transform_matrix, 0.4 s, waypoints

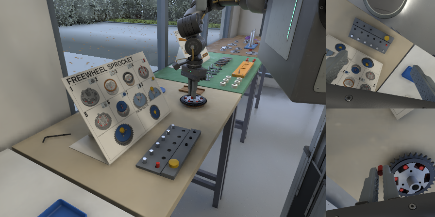R 343 -320 977, 0 0 -100, 72 -69 0, 9. L 317 16 1345, 0 0 -100, 0 100 0, 110. Base. Camera 296 588 1358, 17 -87 -45, -98 -19 0
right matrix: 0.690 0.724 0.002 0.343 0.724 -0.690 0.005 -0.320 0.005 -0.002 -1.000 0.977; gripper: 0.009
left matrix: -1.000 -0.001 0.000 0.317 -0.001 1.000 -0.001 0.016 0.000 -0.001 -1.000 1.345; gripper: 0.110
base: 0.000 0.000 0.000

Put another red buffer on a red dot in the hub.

right matrix: 0.691 0.723 0.003 0.323 0.723 -0.691 0.001 -0.435 0.003 0.001 -1.000 0.981; gripper: 0.000
left matrix: -1.000 -0.001 0.000 0.316 -0.001 1.000 0.000 0.016 0.000 0.000 -1.000 1.345
